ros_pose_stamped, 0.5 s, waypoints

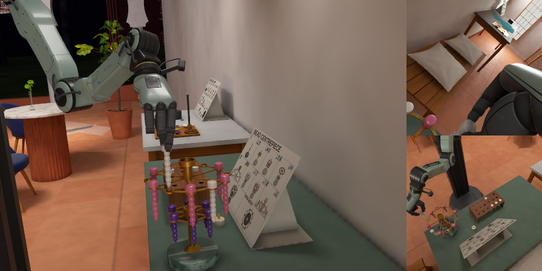R 470 -522 366, 0 -2 -100, 10 -99 2, 9, tips 20 35 149, 21 72 151, 8 53 78, -13 50 69. Camera 400 -1418 594, 17 96 -23, 98 -19 -5
pose: {position: {x: 0.4704, y: -0.5221, z: 0.3662}, orientation: {x: 0.999, y: 0.052, z: -0.002, w: 0.012}}
gripper: {position: 0.0087}
thumb: {thumb_x: 0.0196, thumb_y: 0.0347, thumb_z: 0.1487}
index: {index_x: 0.0211, index_y: 0.0716, index_z: 0.1506}
middle: {middle_x: 0.0079, middle_y: 0.0533, middle_z: 0.0784}
ring: {ring_x: -0.0134, ring_y: 0.0503, ring_z: 0.0693}

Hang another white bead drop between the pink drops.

pose: {position: {x: 0.4696, y: -0.5250, z: 0.3174}, orientation: {x: 0.999, y: 0.052, z: 0.002, w: 0.013}}
gripper: {position: 0.0000}
thumb: {thumb_x: 0.0203, thumb_y: 0.0417, thumb_z: 0.1470}
index: {index_x: 0.0219, index_y: 0.0641, index_z: 0.1488}
middle: {middle_x: 0.0078, middle_y: 0.0531, middle_z: 0.0785}
ring: {ring_x: -0.0134, ring_y: 0.0503, ring_z: 0.0692}
